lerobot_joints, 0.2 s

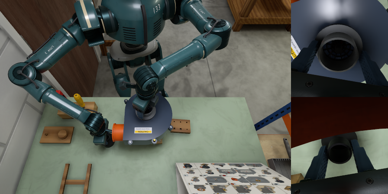R joints 80 61 -105 103 -101 68 155, 425 -312 820, 0 0 -100, 94 -34 0, 41. L joints 102 -3 -97 77 -77 86 -61, 429 -99 1015, 0 0 -100, -64 77 0, 74. Torso joints 406. Base. Camera 713 -201 1635, -47 17 -87, 34 94 -1
{"right_j1.pos": 79.7, "right_j2.pos": 60.9, "right_j3.pos": -105.3, "right_j4.pos": 102.5, "right_j5.pos": -100.9, "right_j6.pos": 67.7, "right_j7.pos": 154.6, "right_grip.pos": 37, "left_j1.pos": 101.6, "left_j2.pos": -3.4, "left_j3.pos": -96.5, "left_j4.pos": 76.9, "left_j5.pos": -77.1, "left_j6.pos": 85.7, "left_j7.pos": -61.0, "left_grip.pos": 67, "t1.pos": 405.8, "forward.pos": 0.0, "left.pos": 0.0, "turn_left.pos": 0.0}

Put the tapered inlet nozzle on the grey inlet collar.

{"right_j1.pos": 79.7, "right_j2.pos": 60.9, "right_j3.pos": -105.3, "right_j4.pos": 102.6, "right_j5.pos": -100.9, "right_j6.pos": 67.7, "right_j7.pos": 154.6, "right_grip.pos": 22, "left_j1.pos": 101.6, "left_j2.pos": -3.4, "left_j3.pos": -96.5, "left_j4.pos": 76.8, "left_j5.pos": -77.1, "left_j6.pos": 85.7, "left_j7.pos": -61.1, "left_grip.pos": 67, "t1.pos": 405.8, "forward.pos": 0.0, "left.pos": 0.0, "turn_left.pos": 0.0}
